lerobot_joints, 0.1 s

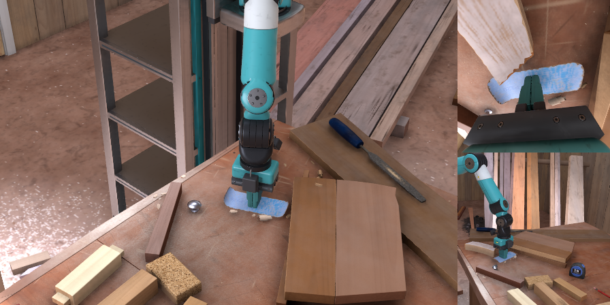R joints 52 65 88 0 27 14, 540 -500 13, 0 0 -100, 92 40 0, 0. Torso joints 830. Camera 1390 -1536 1137, -54 60 -60, 74 67 0
{"j1.pos": 52.2, "j2.pos": 65.5, "j3.pos": 87.8, "j4.pos": 0.0, "j5.pos": 26.6, "j6.pos": 14.1, "grip.pos": 0, "t1.pos": 830.0}

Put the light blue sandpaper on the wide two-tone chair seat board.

{"j1.pos": 52.0, "j2.pos": 65.7, "j3.pos": 87.7, "j4.pos": 0.0, "j5.pos": 26.6, "j6.pos": 14.3, "grip.pos": 4, "t1.pos": 829.9}
